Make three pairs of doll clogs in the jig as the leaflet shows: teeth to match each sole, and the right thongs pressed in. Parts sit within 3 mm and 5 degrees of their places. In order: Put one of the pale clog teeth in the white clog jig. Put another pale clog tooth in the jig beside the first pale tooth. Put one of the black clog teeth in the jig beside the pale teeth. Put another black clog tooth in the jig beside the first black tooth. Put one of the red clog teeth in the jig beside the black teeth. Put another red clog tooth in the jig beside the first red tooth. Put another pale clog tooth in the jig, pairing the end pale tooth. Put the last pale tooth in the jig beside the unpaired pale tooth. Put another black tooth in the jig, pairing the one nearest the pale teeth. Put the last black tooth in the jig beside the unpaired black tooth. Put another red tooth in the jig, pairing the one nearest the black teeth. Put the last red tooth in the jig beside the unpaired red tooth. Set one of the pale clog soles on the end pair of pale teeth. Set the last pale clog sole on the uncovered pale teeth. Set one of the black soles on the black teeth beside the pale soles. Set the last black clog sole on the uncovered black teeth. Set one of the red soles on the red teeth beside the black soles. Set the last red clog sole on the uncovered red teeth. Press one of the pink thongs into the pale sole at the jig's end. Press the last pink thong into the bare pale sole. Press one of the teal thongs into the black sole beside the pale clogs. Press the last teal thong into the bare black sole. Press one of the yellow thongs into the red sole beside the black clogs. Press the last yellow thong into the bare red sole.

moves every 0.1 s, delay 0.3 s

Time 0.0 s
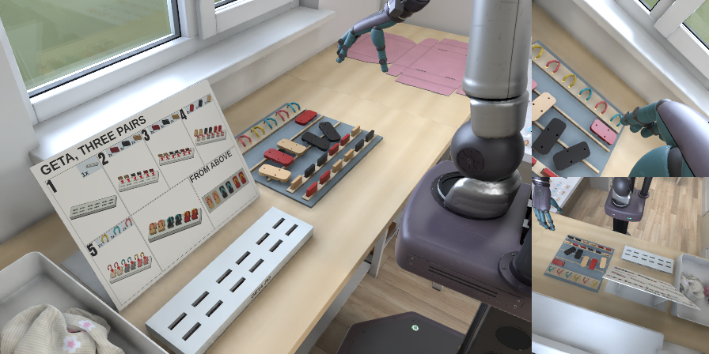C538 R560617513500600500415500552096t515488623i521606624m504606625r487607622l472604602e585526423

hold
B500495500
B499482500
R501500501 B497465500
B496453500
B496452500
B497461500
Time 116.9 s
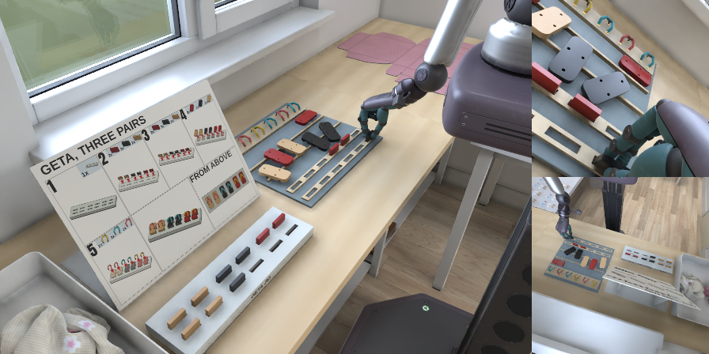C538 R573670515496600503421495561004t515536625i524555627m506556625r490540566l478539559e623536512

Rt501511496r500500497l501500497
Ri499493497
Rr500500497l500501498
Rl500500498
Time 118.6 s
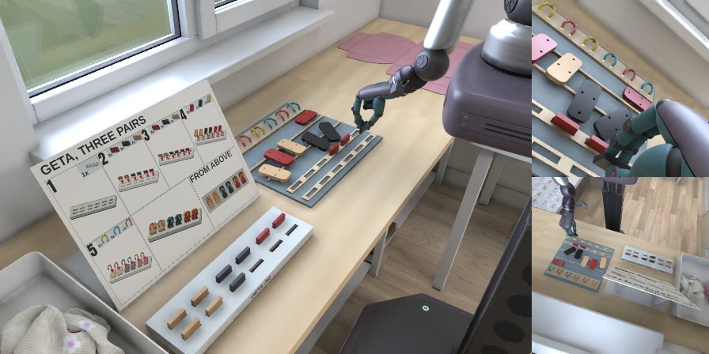C538 R563656499491600503421491561003t515537624i524555625m506556625r490542556l478542551e613528511

R462500437500500502500e447543500
R462500437500500502500e446547495
R462500436500500502500e443548490
R461500436500499502500e443550483
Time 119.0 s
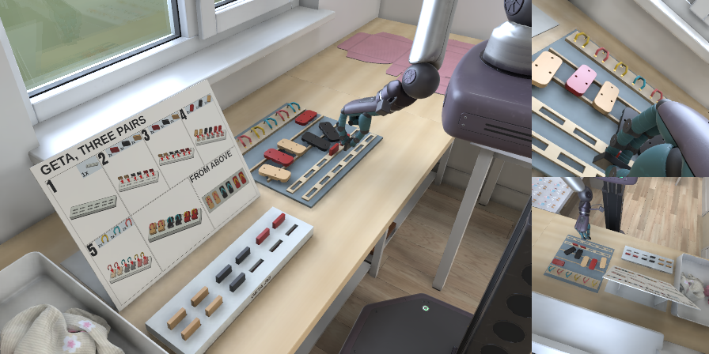C538 R551656481489599504421490561003t515537624i524555625m506556625r490542556l478542551e599536513

R461500436500499503500e443549478
R461499437e445547473
R461499437500500503500e446546467
R461499437e448542463
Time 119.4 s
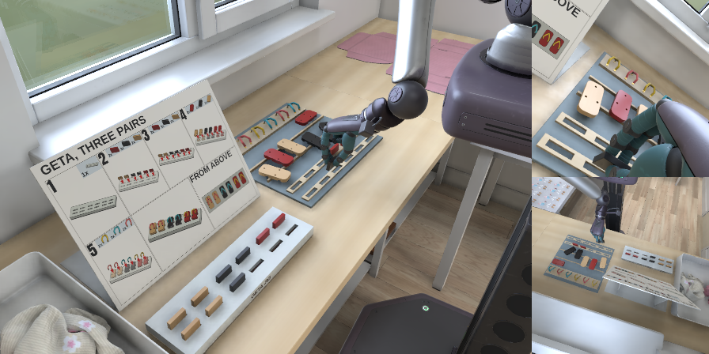C538 R537656458487599503421488560003t515537624i524555625m506556625r490542556l478542551e577556508

R461499438500500503500e451540458
R461499438e453535454
R461499437500500503500e456532451
R461499437500500503500e459529448
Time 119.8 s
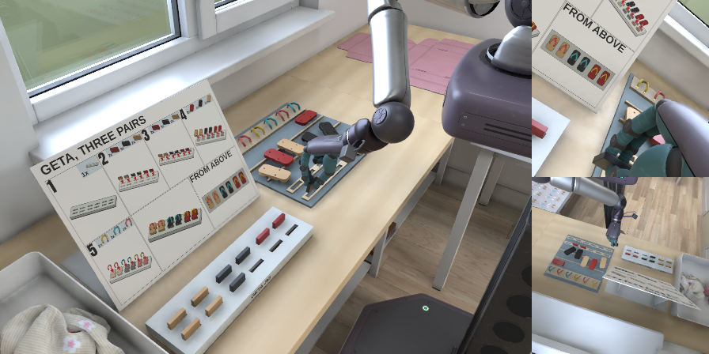C538 R525656440485599503422486560003t515537624i524555625m506556625r490542556l478542551e563567500

R462499438500500503500e462524446
R463500441e467520447
R466501444500500502500e471516448
R471506452500500503500e478515454
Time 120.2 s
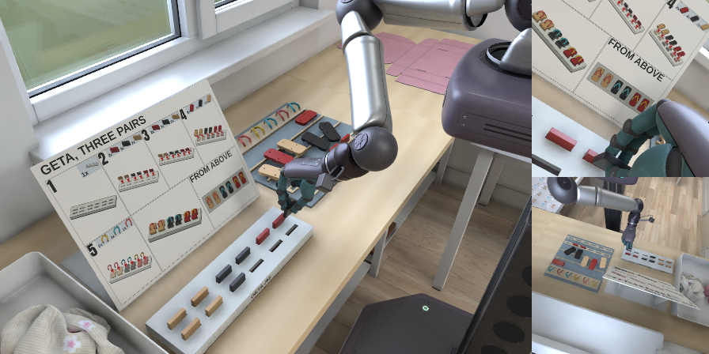C538 R512656420482598504422484560003t515537624i524555625m506556625r490542556l478542551e548578485

R479511464
R487516477499500503500t502511497i498493497r499501500l500500499
R494520488
R498518494
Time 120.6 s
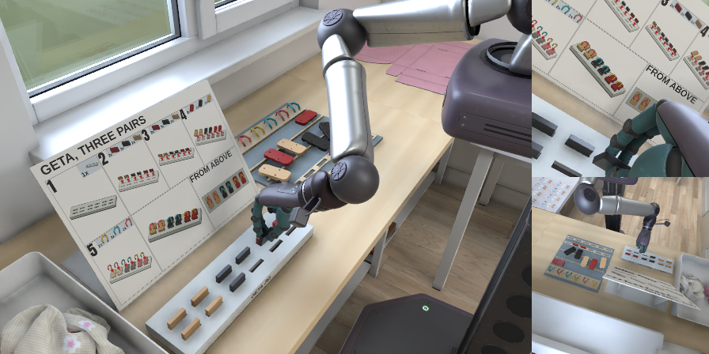C538 R500657401480598504422482560003t515537624i524555625m506556625r490542556l478542551e538584468

R500512498
hold
hold
hold
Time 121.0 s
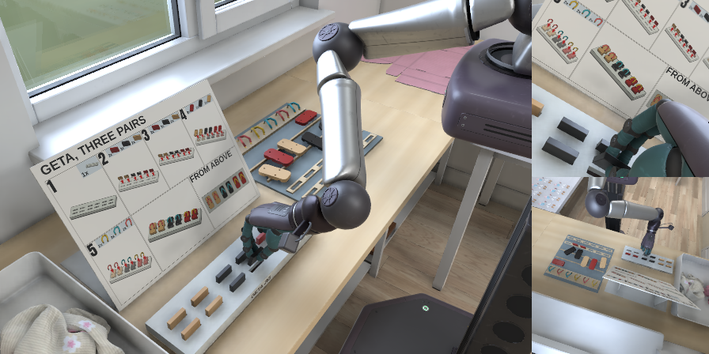C538 R496663395478598504423480561003t515537624i524555625m506556625r490543556l478542551e536587461

hold
hold
R502499501
hold
R502499502
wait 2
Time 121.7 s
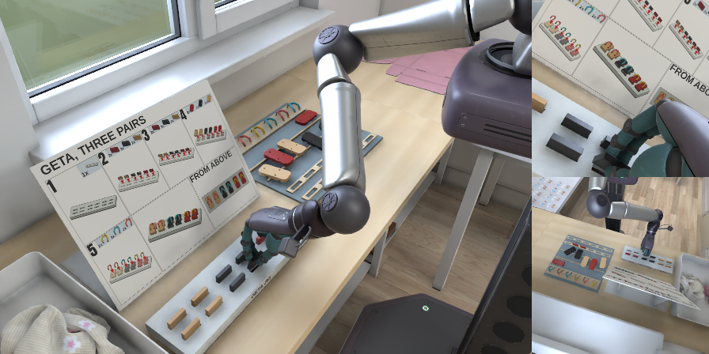C538 R496664394478597503423480561003t515537624i524555625m506556625r489543556l478542551e536588460

hold
R501501500501502497500
R501502499502504495500
R501503499502504495500
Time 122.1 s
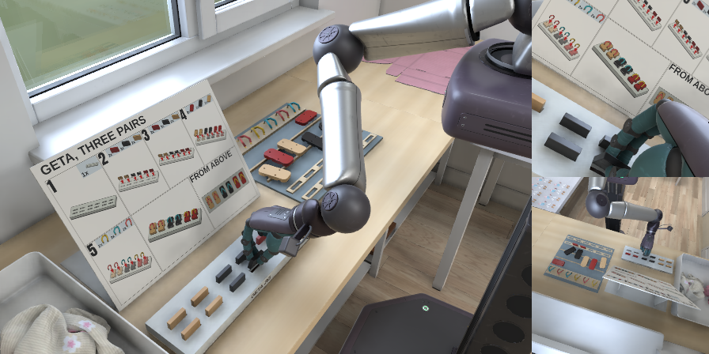C538 R496664395478597503423480561003t515537624i524555625m506556625r489543556l478542551e537588461

R502504499
R503503500
R505502500
R506501500
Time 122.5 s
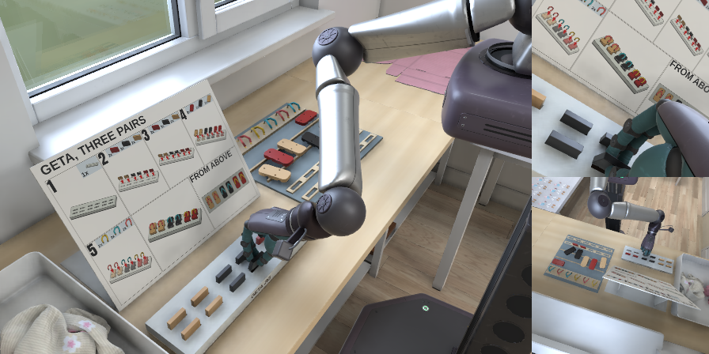C538 R496665395483598506424483563003t515537624i524555625m506556625r489543556l478542551e536589459

R506500500500500499500
R504500501499500497500
R502500502497500494500
R499501503497500492500e504501509
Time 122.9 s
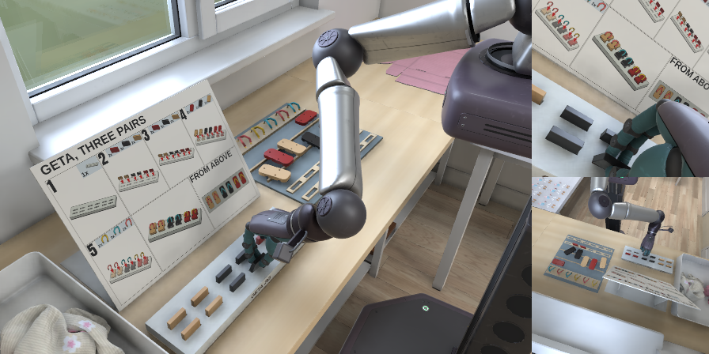C538 R497666395483598506424483563004t515537624i524555625m506556625r489543556l478542551e536589458

R497502503497500490500
R495503501499500489500t503512496i498494498
R495504499501500488500
R496504498502500490500
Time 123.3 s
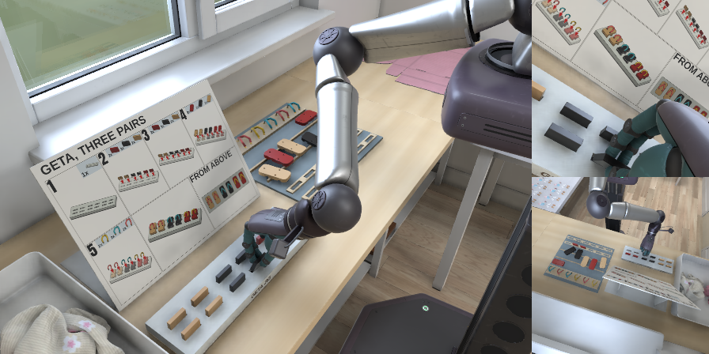C538 R497666395489599504424489564004t515537625i524555625m506556625r489543556l478542551e537589460

R497502498502500492500
R499501499
hold
hold
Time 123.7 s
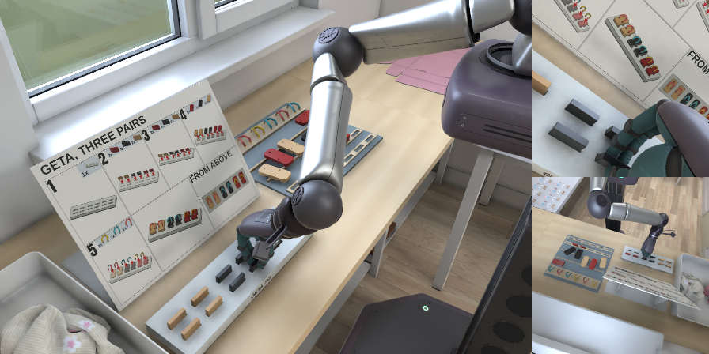C538 R496668395502600505423499564004t515537624i523555625m506556625r489543556l478542551e536589459

hold
Rt501506498i500497499m500498499
Rt501500500i500499500m500499500
R501499500t500498500i500502500m500502500
R501497500t500496500i500504500m500504500
R502488501t500494500i500507500m500507500r500499502l500499501
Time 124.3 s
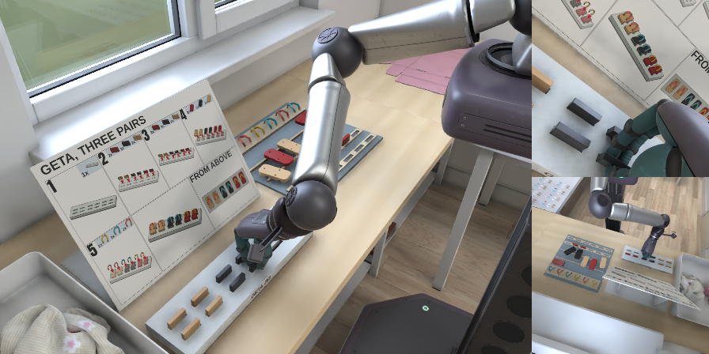C538 R496668395504600506423500564004t515537624i523555625m506556625r489543556l478542551e536588458

R503477505t500499500i500502500m500502500r500500503
R509468518500499501500t500496500i500505500m500504500r500498505l501498505
R517466533t500498500m500502500r500499503l501499504e512483538
R524475548500499502500i500503500r501497504e522485550
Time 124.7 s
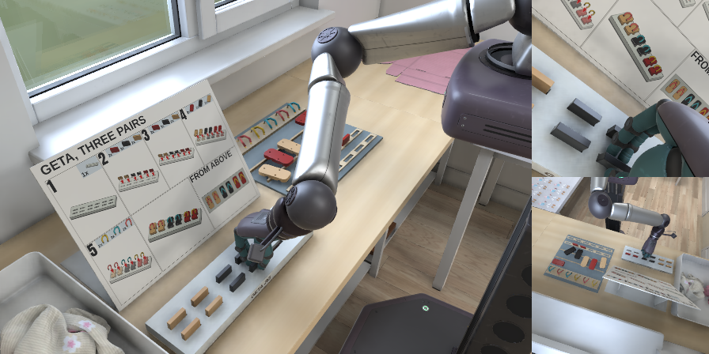C538 R496666395504600505423500564014t515532625i523561625m507562625r490543557l478541551e535587459

R529487556r501498504l500501503e530488555
R531496560l500500503e535487556
R532499561500500501500r500500502l500500503e539484555
R533499562r499501502l501499503e544481555
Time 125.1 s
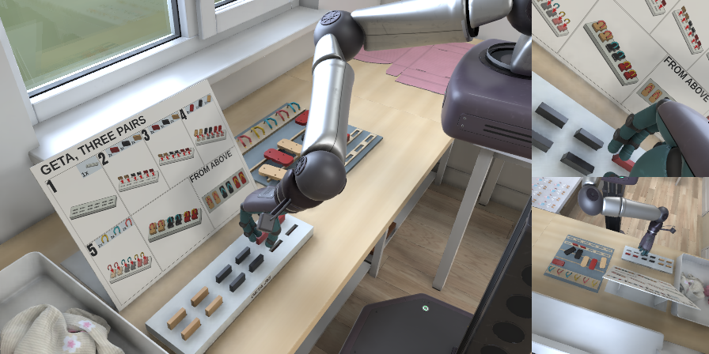C538 R501656405503600505422499563019t515530625i523564625m507564625r490540562l478540555e541582473

R533499562500500501500e547478552
R533499562499499501500e552474550
R532499562e555471546
R532499563e558467542
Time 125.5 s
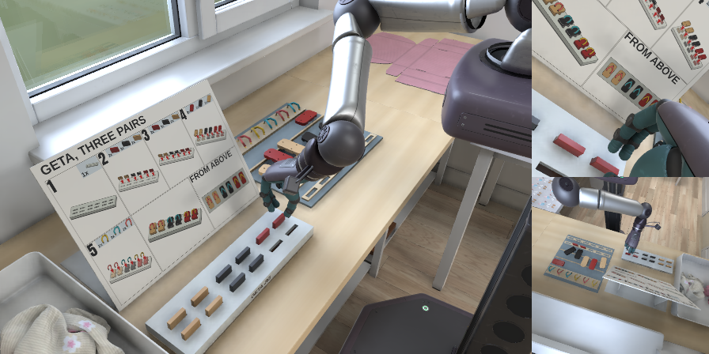C538 R509656423501600505422498563019t515530625i523564625m507564625r490540565l478540559e550578487

R532499564500500501500e560464537
R532499563e562463532
R533499563500500501500e563461526
R533500562500499501500e564462521
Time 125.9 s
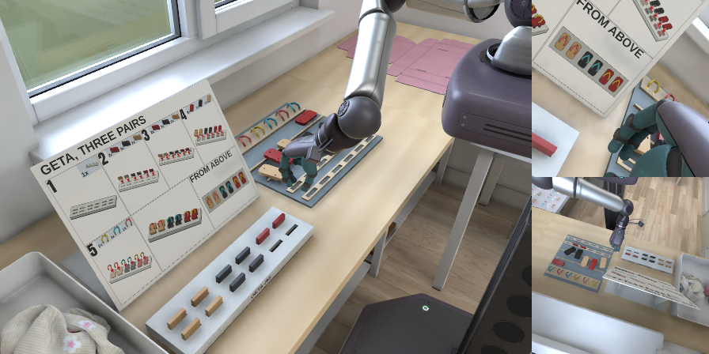C538 R519656443500600504421498562019t515530625i523564625m507564625r490540566l479539560e568569503

R533500562e566463515
R532500562500499501500
R532499561
R531500560500500501500e557468500
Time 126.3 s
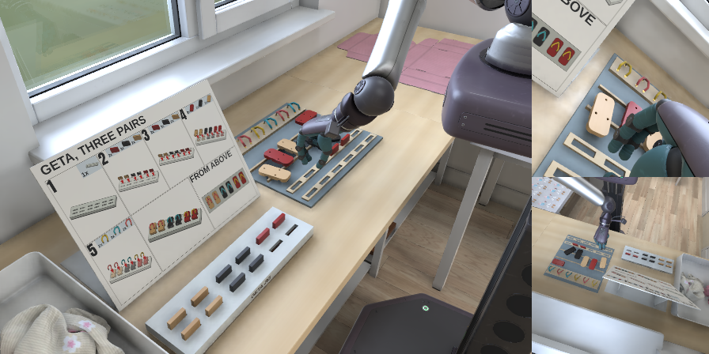C538 R531656467499600504421497561019t515530625i523564625m507564625r490540566l479539560e594554513

R530502556499500501500
R524509545
R518516533500499501500
R510522519500499501500
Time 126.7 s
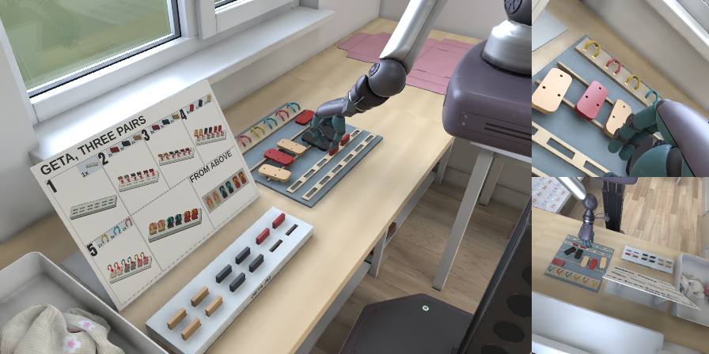C538 R539656484498600504421496561019t515530625i523564625m507564625r490540566l479539560e608545515

R506523509
R503516503500500501500
hold
hold
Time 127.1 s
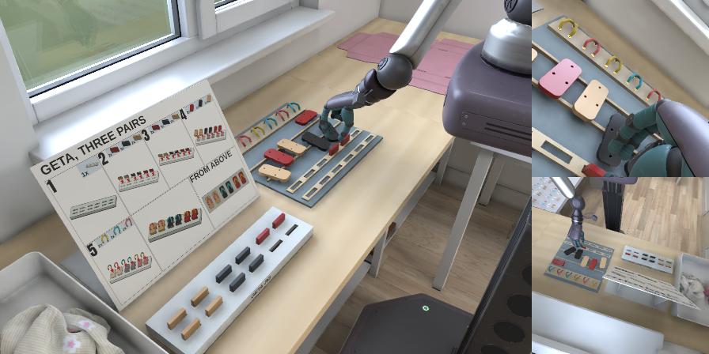C538 R546660497497600503420496560019t515530625i523564625m507564625r490540566l479539560e619543514

R500500499
hold
hold
hold
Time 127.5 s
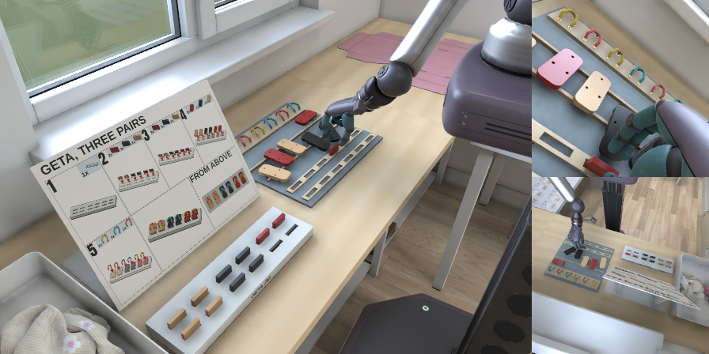C538 R547664498496600503420495560019t515530625i523564625m507564625r490540566l479539560e620547514

hold
R500500499
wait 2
R500505499
R500511499e503515500
R500515499
R500514499
R500509499
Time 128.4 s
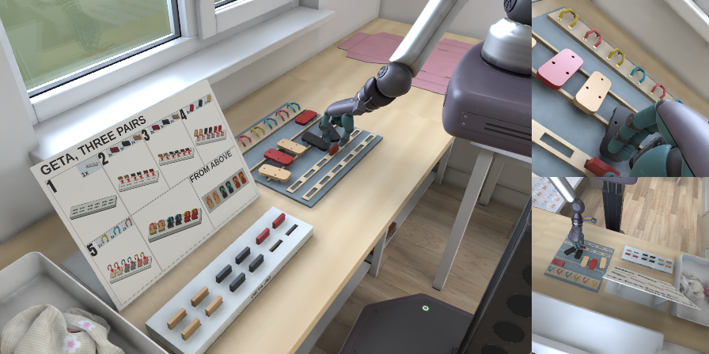C538 R546665498496600503420495560019t515530625i523564625m507564625r490540566l479539560e620549514

hold
hold
Rt500506500i500495500m500495500
hold
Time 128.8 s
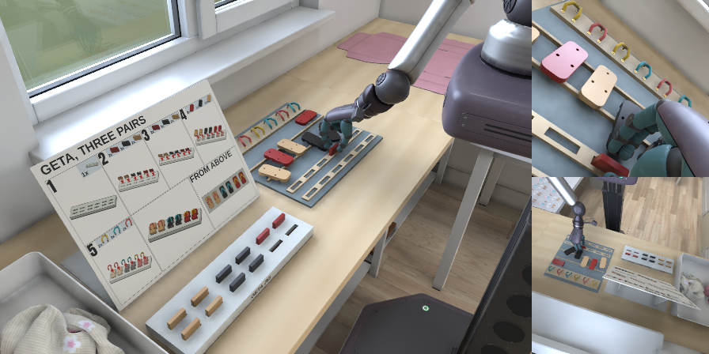C538 R546670498496600503420495560019t515530625i523564625m507564625r490540566l479539560e620553514

Rt500506500i500495500m500495500
Rt500506500i500494500m500495500
Rt500505500i500495500m500495500
Ri500494500m500495500
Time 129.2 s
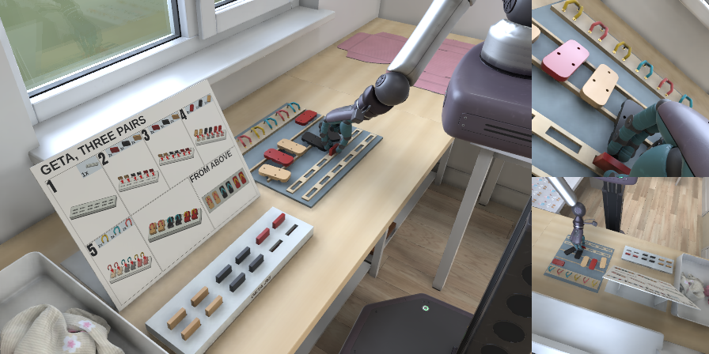C538 R546670498496600503420495560010t515534625i523560626m507560625r490540566l479539560e620553514

Rt501504498i500498499m500499499
Rt501509496i499497498m499498498r500500499l500500498
Rt502514495i499496498m499497498r500500497
Ri499495498m499495498l501500497
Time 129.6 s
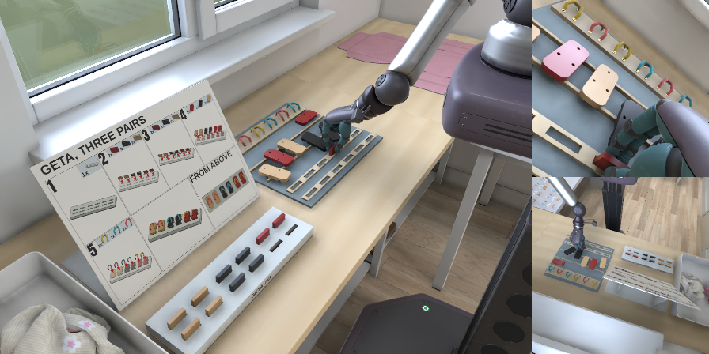C538 R546670498496600503420495560005t515536626i524556626m507556626r490540566l479539560e620553514

Ri499494498r500500497
Rm500494497r500500497l501501497
Rt501511496
Rr500500497l500500498
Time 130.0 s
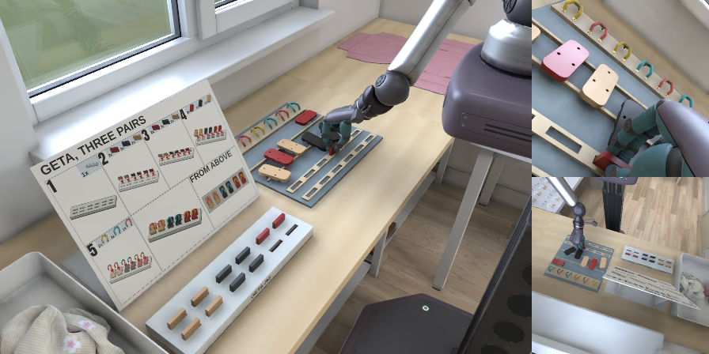C538 R546670498496600503420495560004t515538624i524557626m506557625r490540563l479539557e620553514

Rr500501497l500500498
hold
Rm499495498r500501497l500501498
R500493499
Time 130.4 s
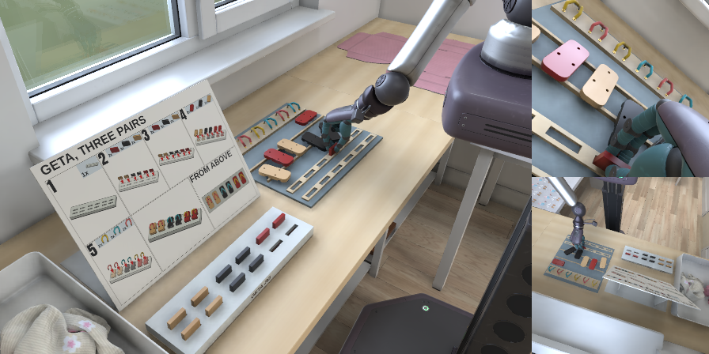C538 R546670498496600503420495560003t515538624i524556626m506557625r490540560l479540555e620553514

R500482499
R498469493500500502500r500501499l500501499
R493461482500500504500
R487463466500499505500e496486500
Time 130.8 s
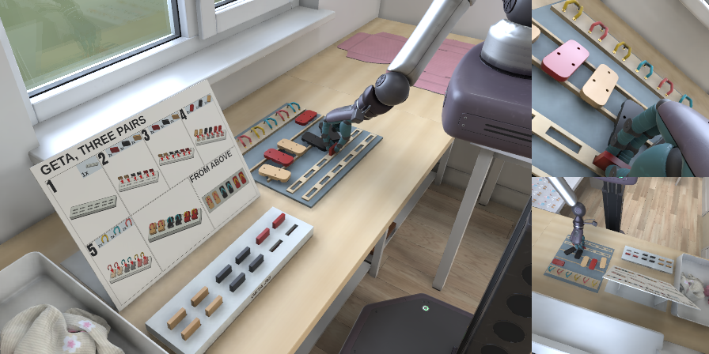C538 R546669498496600503420495560004t515538624i524556626m506557625r490541557l478541552e620552514

R480475452500499505500r500501499e485507503
R476487442500499504500e471526504
R473496437499499504500e463540503
R473499435499499504500e456546500
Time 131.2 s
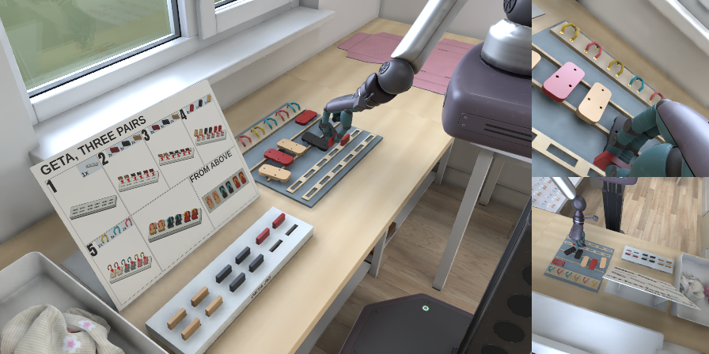C538 R543658492492600503420492560003t515538624i524556626m506557625r490542557l478542552e619546514

R473500435500500504500e452552496
R473500434500500504500e449553492
R473500435500500504500e446554485
R473501435500499504500e445553479
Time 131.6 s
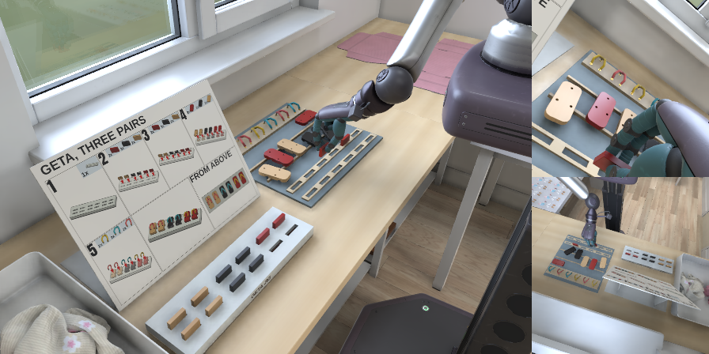C538 R536656475488599502420489559003t515538624i524556626m506557625r490543556l478542551e610556515

R473500436500499504500e446551474
R473500436500499504500e438541468
R473500436500499504500e433532462
R473500436500500504500i498493498l500500499e428522457
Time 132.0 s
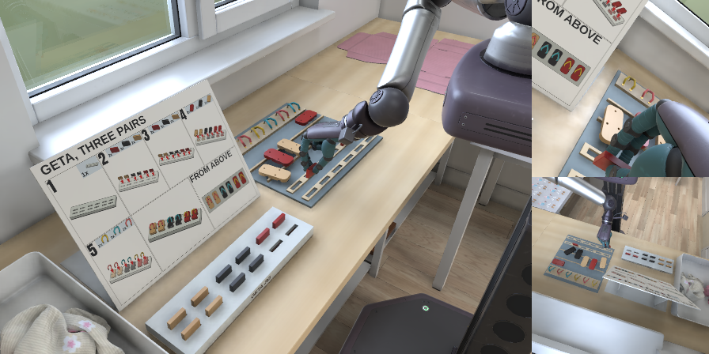C538 R525656451483599502421485559003t515538624i524556626m506557625r490543556l478542551e588577509

R473500436499500504500e431517452
R475500438499500504500e436512450
R477503443499499504500e443507450
R481507453500499504500e457508456
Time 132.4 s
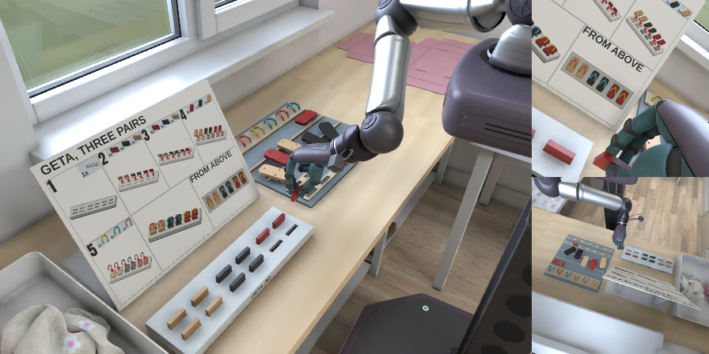C538 R517656433480598502421482558003t515538624i524556626m506557625r490543556l478542551e572585499

R486512466500499504500e470506465
R492516479e478501474
R497519489499499503500e484497482
R499517496
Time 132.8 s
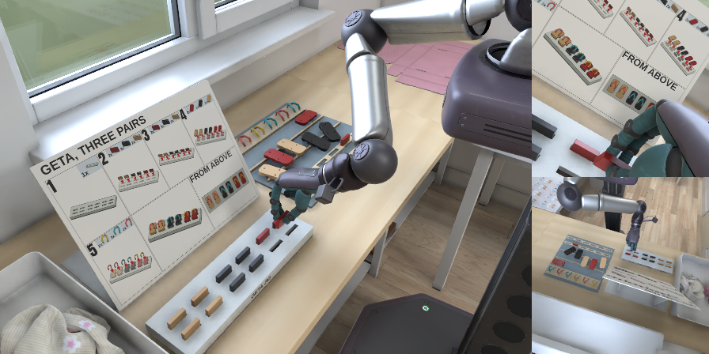C538 R508657413475597501421479558003t514538624i523556626m506557625r490543556l478542551e552588483

hold
R501504500500500500500
hold
hold
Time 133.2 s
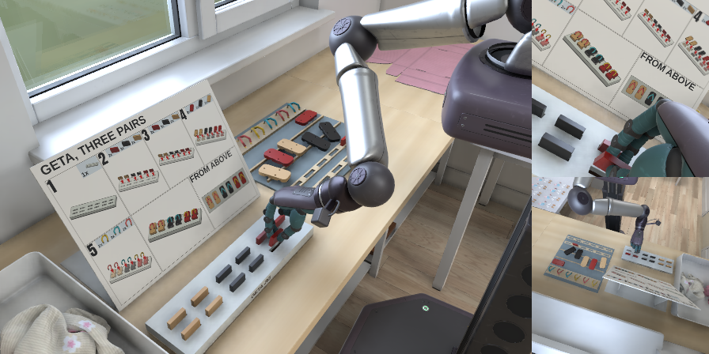C538 R506663408472596501422477558003t514538624i523556626m506557625r490543556l478542551e546589476

hold
hold
hold
R502499501
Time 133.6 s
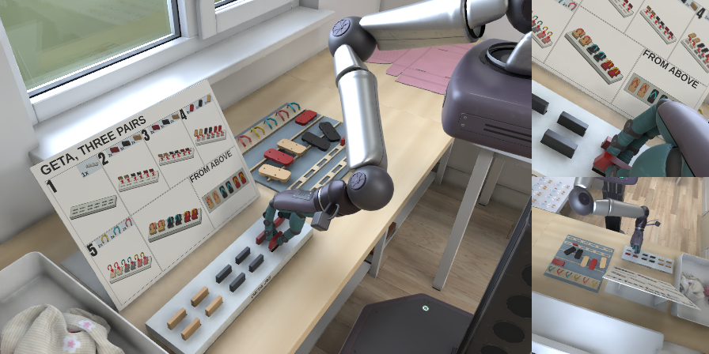C538 R506664408473596501422477558003t514538624i523556626m506557625r490543556l478542551e546589475

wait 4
R502501500502503503500
R503503499505505505500t501511497i499493497e491505483
R503505499505505505500e488502481
R502504499e488497485
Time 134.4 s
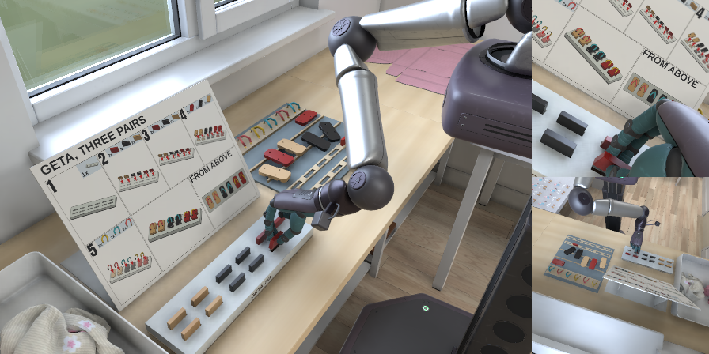C538 R506664408473596501422477558003t514538624i523556626m506557625r490543556l478542551e546589476

R503503500e492496492
R505501500
R506501500
R505501501
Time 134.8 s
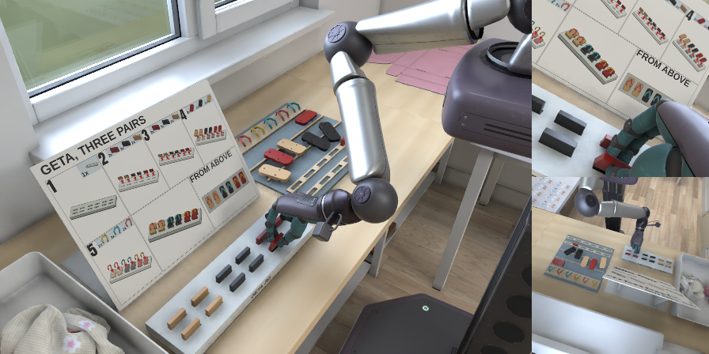C538 R506666408468595507426471560003t514537625i523555625m506556625r490543556l478542551e542589470

R504501501498499498500
R502500502497499495500
R499501503497500492500
R497502503497500490500
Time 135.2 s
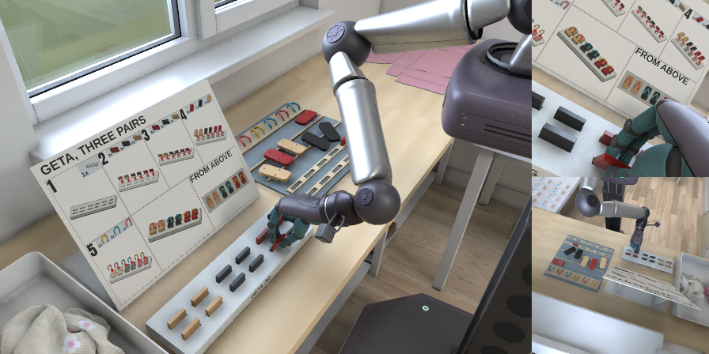C538 R508666408468595506426471560003t514537625i523555625m506556625r490543556l478542551e542589470

R495503502499500488500
R495503500501500488500
R496503499502500490500
R497502498502500492500
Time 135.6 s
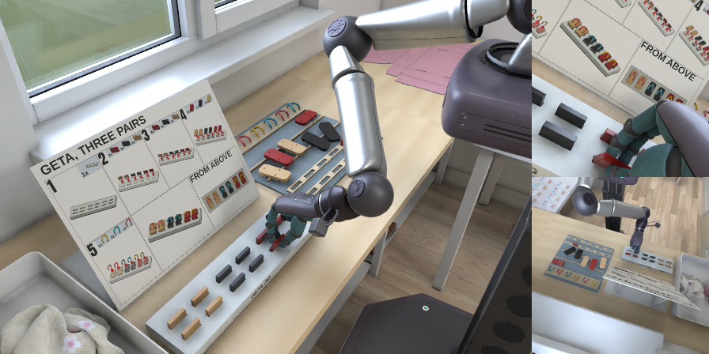C538 R507667408478597503423480561003t515537625i524555625m506556625r490543556l478542551e543587473

hold
hold
R500501500
hold
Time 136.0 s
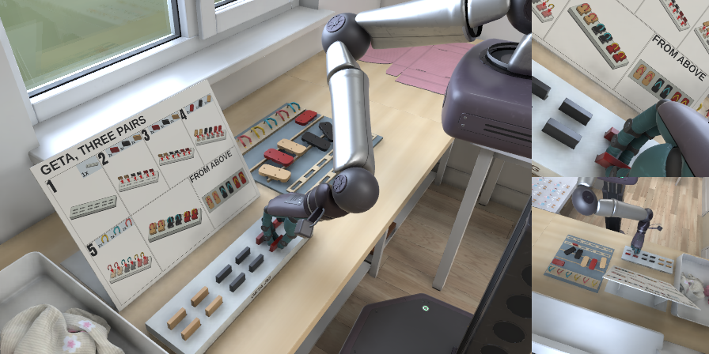C538 R506667408487599505422487561003t514537625i524555625m506556625r490543556l478542551e542586472

hold
Rt501506498i499497499m500498499
R501500500t500501500i500500501m500499500
Rt500498500i500502500m500502500
R501497500t500496500i500504500m500504500
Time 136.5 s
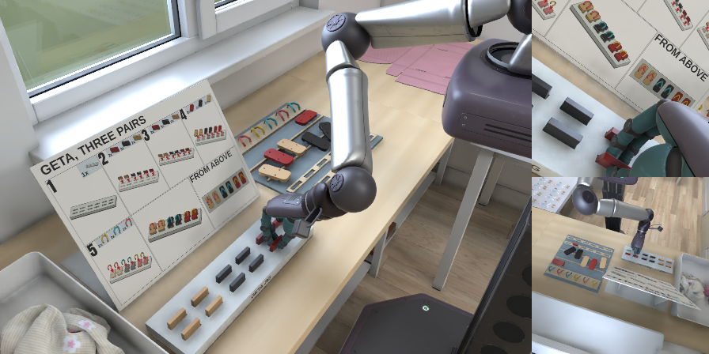C538 R506667408489599505421488560003t514537625i523555625m506556625r490543556l478542551e541586472

R502487501500500500500t500492500i500508500m500507500r500499502l500499501
R504475506t501497500i500501500m500501500r500498503e502488511
R511468521500500499500t501495500i500504500m500503500r500498506l501498505e510481526
R520469538t501498500r500499504l501499504e520475540
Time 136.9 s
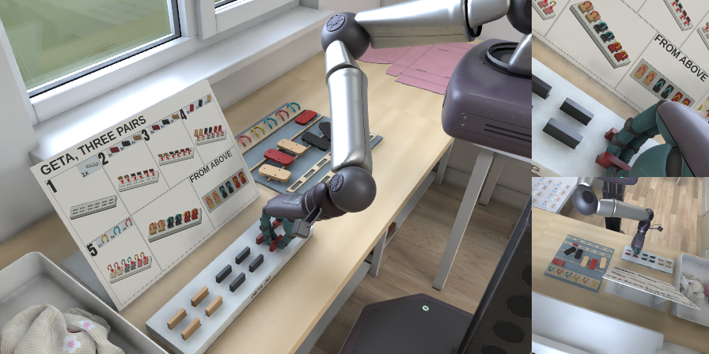C538 R506667408489599505421488560012t514534625i523560626m506561625r490542556l478541551e541585472

R527478554500500499500e532472551
R532488562499500499500r500500502l500500502e540470553
R533495565e547470553
R534498566500500498500r500500502l500500502e550466550
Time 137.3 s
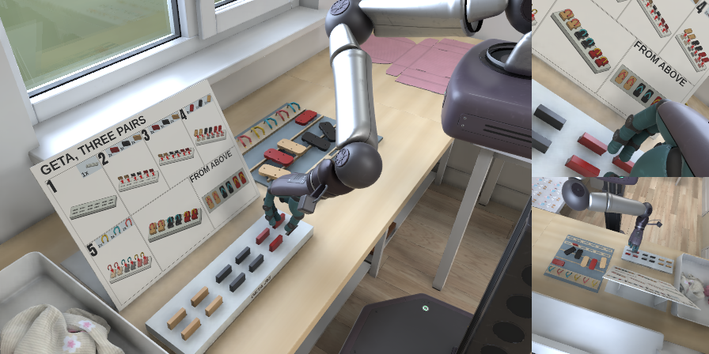C538 R511657418490599505421489560019t515530625i523564626m506563625r490540561l478540555e546578483

R534499566500500498500r500500502e553463545
R534499566r500500502l501500502e556458542
R534500567r500500502e560457537
R534500567500500499500r500500502l500500502e562457531
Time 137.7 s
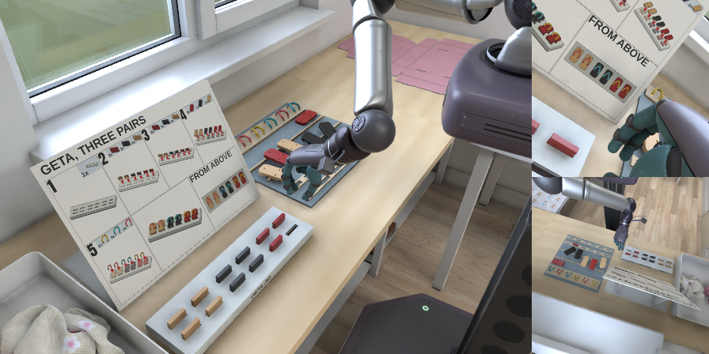C538 R520656436491599505421490560019t515530625i523564626m506564625r490540563l478540557e558570496

R534500567500500498500l500500501e563456524
R534499567
R534499567
R534499567499500499500e560456506
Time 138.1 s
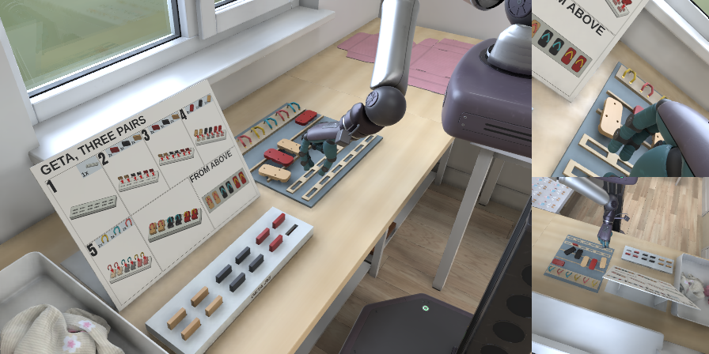C538 R530656458492600505421491560019t515530625i523564626m506564625r490540566l478539559e577557508

R534499567e558460501
R533499567499500499500e555466497
R533499565500500499500e551470495
R531501563500500498500e547477494
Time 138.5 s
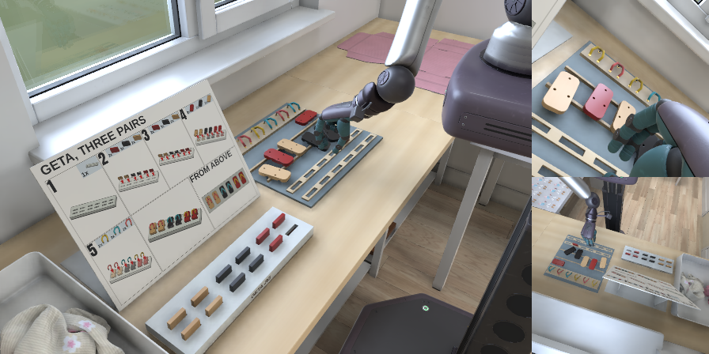C538 R542656483494600504421493560019t515530625i523564626m506564625r490540566l478539559e602539513

R527507552e535492495
R520515539e524504499
R512521523e511517502
R505523512e506523504
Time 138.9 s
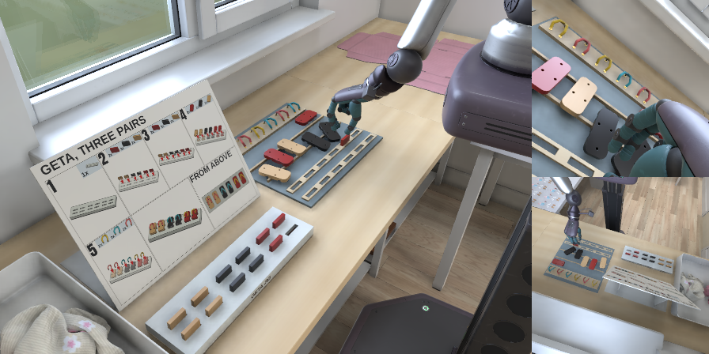C538 R551656502495600503420494560019t515530625i523564626m506564625r490540566l478539559e614532512

R502518503e502518504
Re501511502
hold
hold
